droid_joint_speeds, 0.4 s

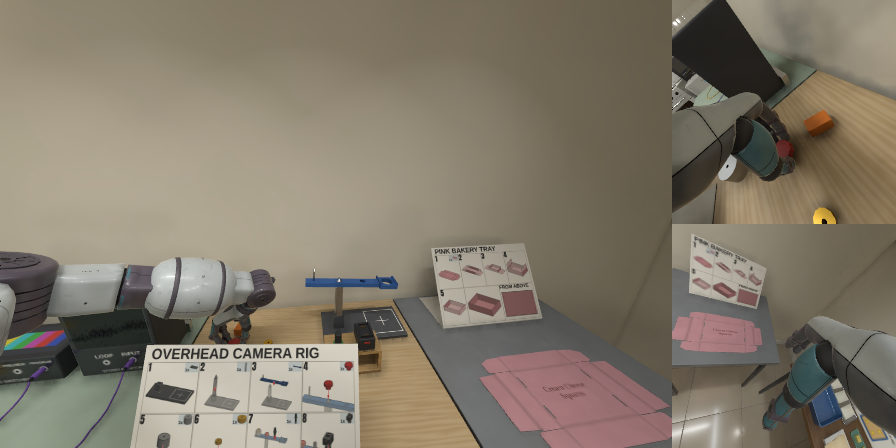R joints 34 94 15 101 91 -75 13, 619 -607 1245, 0 0 -100, 100 0 0, 119, tips 21 -13 152, 30 130 154, 6 130 155. L joints 118 69 -114 97 64 -97 142, 631 599 852, 0 0 -100, 35 -94 0, 30, tips 22 -32 153, 30 -82 155, 6 -83 154. Torso joints 449. Base. Head 25 17. Camera 216 39 1451, 87 40 -30, 42 -91 0

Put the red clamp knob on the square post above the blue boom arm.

[0.00, 0.01, 0.00, -0.01, 0.01, 0.01, 0.00, 0.00, 0.000, 0.000, 0.000, 0.000, 0.000, 0.000, 0.000, 0.000, 0.000, 0.23, -0.01, 0.10, 0.04, 0.15, -0.33, 0.01, 0.87, 0.000, 0.000, 0.000, 0.000, 0.000, 0.000, 0.000, 0.000, 0.000, -0.004, 0.000, 0.000, 0.000, 0.00, 0.00]
